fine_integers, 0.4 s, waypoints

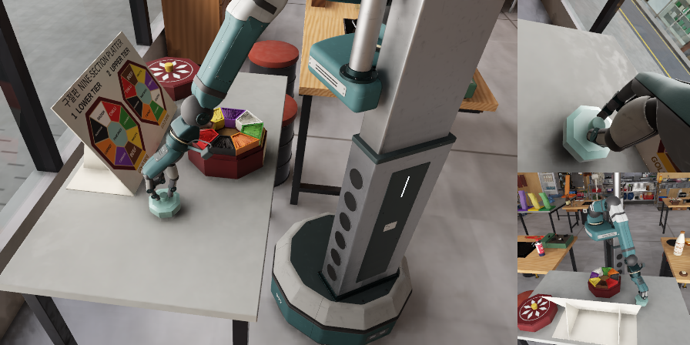R 0 654 57, -5 -2 -100, 1 100 -2, 6, tips 16 33 125, 16 64 125, 7 45 63. Base. Camera -759 750 793, 68 -32 -67, -40 -92 3
-22,65424,5696,-95,-30901,320,645,1567,3296,12479,1561,6426,12547,665,4455,6293,0,0,0

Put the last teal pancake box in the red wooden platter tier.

3571,61930,12883,-871,-30937,244,0,1633,4433,12168,1749,5296,12241,663,4459,6275,28,0,4
